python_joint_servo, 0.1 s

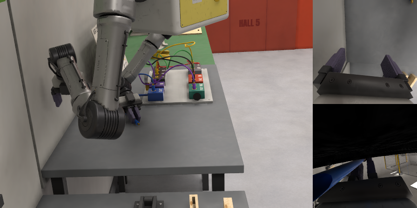R joints 53 20 -115 70 128 -63 54, 294 -64 23, -74 37 -55, -45 -89 0, 13. L joints -11 23 -10 134 31 -104 -32, 308 223 188, 13 -20 -97, -86 -51 -1, 94. Torso joints 545. Base. Camera -772 1081 665, 60 -72 -35, -78 -62 -6
right.servo_j([0.916, 0.343, -2.002, 1.217, 2.242, -1.101, 0.948])
right.gripper.move(0.013)
left.servo_j([-0.192, 0.410, -0.172, 2.335, 0.533, -1.813, -0.550])
left.gripper.move(0.094)
torso.move(0.545)
base.move(0.000, 0.000, 0.000)

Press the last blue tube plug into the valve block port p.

right.servo_j([0.979, 0.392, -2.015, 1.349, 2.201, -1.061, 1.024])
right.gripper.move(0.000)
left.servo_j([-0.190, 0.409, -0.172, 2.334, 0.533, -1.814, -0.550])
